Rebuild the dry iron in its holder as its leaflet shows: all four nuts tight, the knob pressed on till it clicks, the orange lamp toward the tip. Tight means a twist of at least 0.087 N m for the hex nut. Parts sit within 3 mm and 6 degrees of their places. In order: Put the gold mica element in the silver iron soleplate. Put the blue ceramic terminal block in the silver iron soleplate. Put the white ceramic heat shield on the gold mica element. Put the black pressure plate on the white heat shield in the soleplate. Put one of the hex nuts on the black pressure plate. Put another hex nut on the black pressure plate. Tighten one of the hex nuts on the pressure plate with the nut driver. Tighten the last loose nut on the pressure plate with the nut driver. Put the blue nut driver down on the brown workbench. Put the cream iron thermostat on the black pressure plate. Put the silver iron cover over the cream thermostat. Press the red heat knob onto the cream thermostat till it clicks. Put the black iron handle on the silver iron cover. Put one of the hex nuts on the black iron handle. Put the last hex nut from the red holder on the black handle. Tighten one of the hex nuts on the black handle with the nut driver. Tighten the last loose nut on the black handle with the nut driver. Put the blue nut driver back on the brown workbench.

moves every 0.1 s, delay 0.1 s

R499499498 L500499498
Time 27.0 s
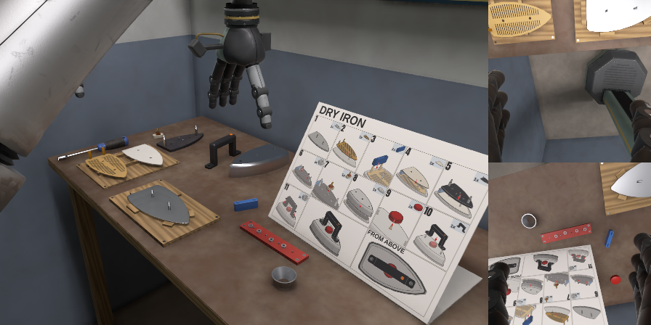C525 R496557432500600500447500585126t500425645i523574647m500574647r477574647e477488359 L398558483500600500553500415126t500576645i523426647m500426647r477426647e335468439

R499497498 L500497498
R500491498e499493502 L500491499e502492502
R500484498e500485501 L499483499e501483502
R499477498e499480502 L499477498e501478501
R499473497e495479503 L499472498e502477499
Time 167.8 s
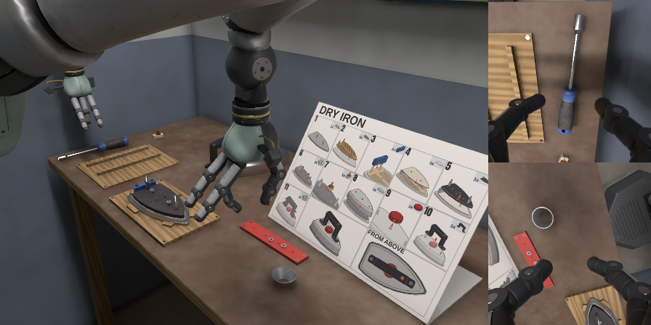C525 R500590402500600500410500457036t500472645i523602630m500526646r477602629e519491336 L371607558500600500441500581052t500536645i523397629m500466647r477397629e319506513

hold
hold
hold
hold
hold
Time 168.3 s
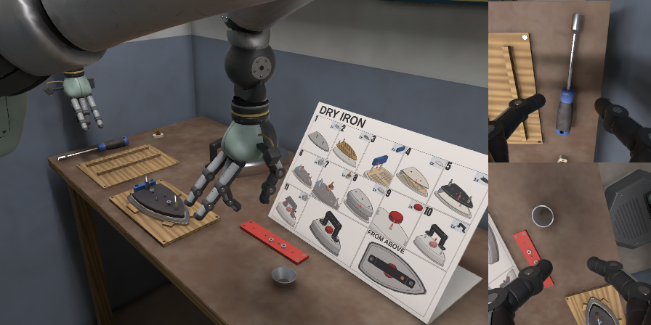C525 R499589404500600500410500457036t500472645i523602630m500526646r477602629e519490338 L369608559500600500441500581052t500536645i523397629m500466647r477397629e319507513

L507503504
L514508511499501499500
L521513517498501499500
L526516521498501499500
L530517521498502498500
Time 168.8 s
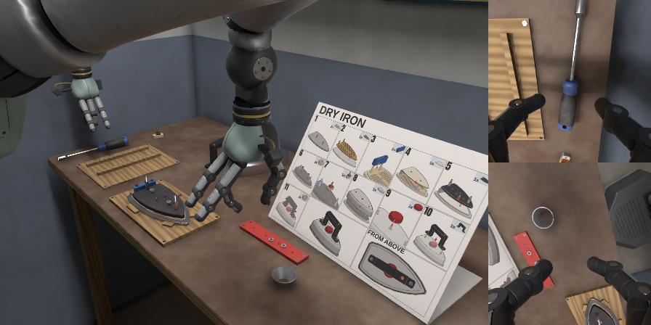C525 R500589403500600500410500457036t500472645i523602630m500526646r477602629e519490338 L375611563501600499441502581052t500536645i523397629m500466647r477397629e328509515

L528517519
L526517518499501498500
L522518516499501498500
L514518510
L507518504
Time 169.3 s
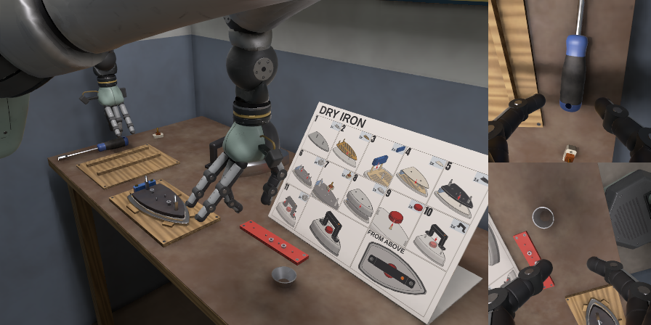C525 R500590403500600500410500457036t500472645i523602630m500526646r477602629e519490337 L391621574504600494444507582052t500536645i523397629m500466647r477397629e356519516

L501517500500500500500
L499515499
L499511499
L500507498501500500500
L500503498
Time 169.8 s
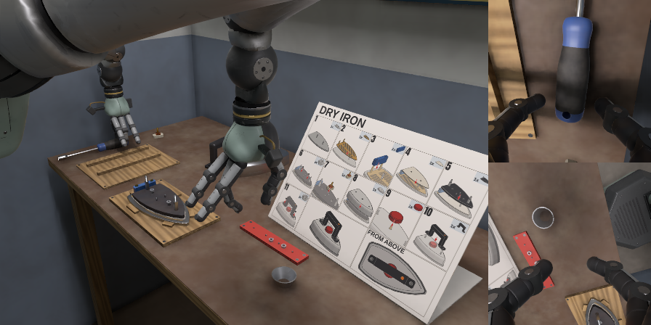C525 R500589403500600500410500457036t500472645i523602630m500526646r477602629e519490337 L393630575504600494444507582052t500536645i523397629m500466647r477397629e366529512

hold
hold
Lt500498500m500502500
Lt500495500m500505500
Lt500492500m500509500
Lt500489500m500511500
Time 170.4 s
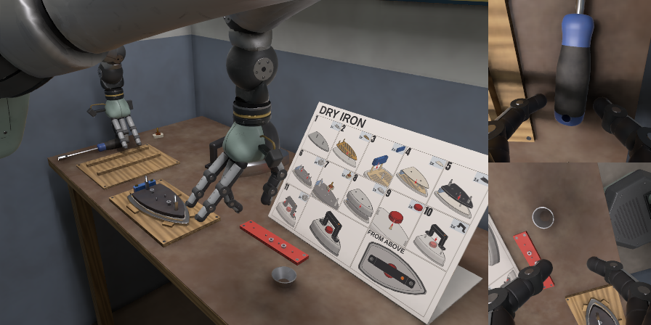C525 R500590403500600500410500457036t500472645i523602630m500526646r477602629e519490337 L393631575504600495444507583047t500534645i523397629m500469647r477397629e367529512

Lt500488500m500512500
Lt500497500m500502500
Lt500495499i500503502m500507498r500503502
Lt500495498i500506505m500508497r500506505
Lt500497499i500506505m500505499r500506505
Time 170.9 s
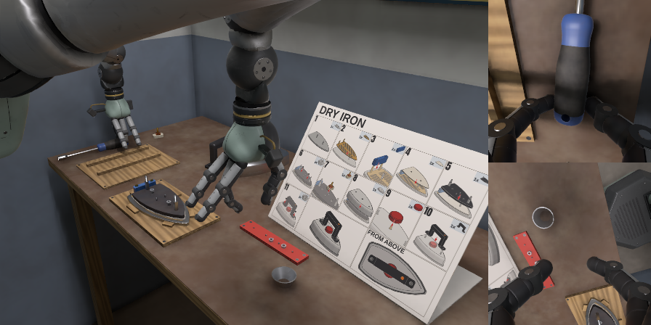C525 R500590403500600500410500457036t500472645i523602630m500526646r477602629e519490337 L393631575504600495444507583027t500524645i523399630m500480646r477399630e366529512

Lt500497500i500505504r500505504
Lt500497500i500506504r500506504
Li500506504r500506504
Lm500503499
Lt500497499m500504499
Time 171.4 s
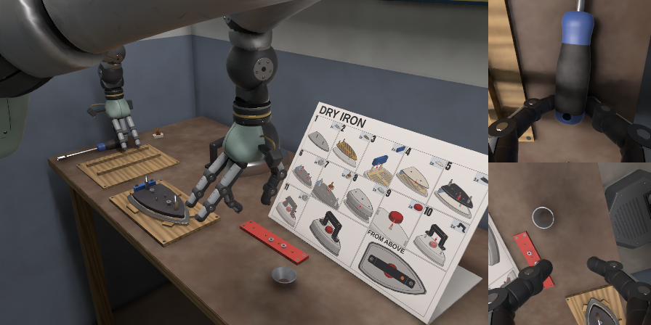C525 R500590403500600500410500457036t500472645i523602630m500526646r477602629e519490337 L393631575504600495444507583024t500523645i523408637m500481646r477408637e366529512

hold
L499499496
hold
hold
L498499497
hold
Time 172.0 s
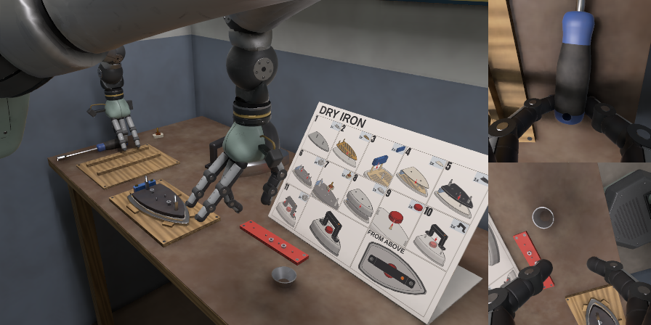C525 R500590403500600500410500457036t500472645i523602630m500526646r477602629e519490337 L393631575504600495444507583023t500522645i523409638m500482646r477409638e366529512

hold
hold
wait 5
L499498497
hold
L499497498
